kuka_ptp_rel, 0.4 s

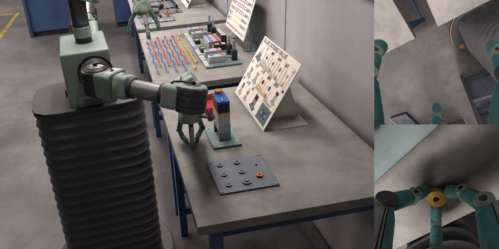R joints 89 48 -105 132 -130 94 38, 359 -203 17, 0 0 -100, -95 -33 0, 26, tips 0 -21 146, 18 11 146, -19 10 146. L joints -3 125 28 123 -82 107 -82, 305 336 323, 0 0 -100, 0 -100 0, 142, tips 0 82 147, 71 -41 147, -71 -41 147. Torso joints 355. Base. Camera 21 -1684 864, 19 87 -45, 97 -25 -7

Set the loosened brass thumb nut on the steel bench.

R: PTP_REL {A1 5.97, A2 0.78, A3 4.66, A4 1.28, A5 6.81, A6 5.44, A7 12.74}
R: GRIP(42.5)
R: SET_thumb({thumb_x 0.0, thumb_y -8.1, thumb_z 0.6})
R: SET_index({index_x 8.4, index_y 4.3, index_z 1.2})
R: SET_middle({middle_x -7.5, middle_y 4.3, middle_z 1.4})
L: PTP_REL {A1 -0.04, A2 -0.06, A3 -0.01, A4 0.10, A5 -0.03, A6 -0.09, A7 0.11}
